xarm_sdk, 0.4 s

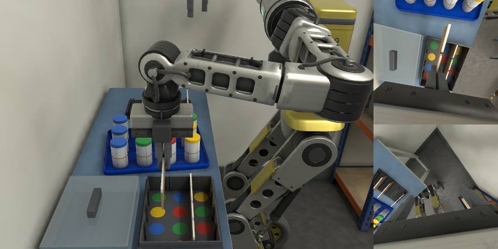R 331 -304 267, 0 0 -100, -34 -94 0, 110. L 309 496 132, 1 -6 -100, -99 -15 0, 3. Base. Camera 191 1054 533, 11 -87 -48, -99 -13 1
right.set_servo_cartesian([330.8, -304.2, 267.2, 179.9, 0.1, -20.0])
right.set_gripper_position(850)
left.set_servo_cartesian([309.4, 495.5, 132.4, -179.9, -3.3, -81.1])
left.set_gripper_position(20)
base.move(0.0, 0.0, 0.0)

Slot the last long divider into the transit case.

right.set_servo_cartesian([330.9, -304.1, 267.2, 179.8, 0.1, -20.1])
left.set_servo_cartesian([296.1, 523.8, 98.9, -179.9, -3.3, -81.2])
left.set_gripper_position(2)
base.move(-0.2, 0.0, 0.0)
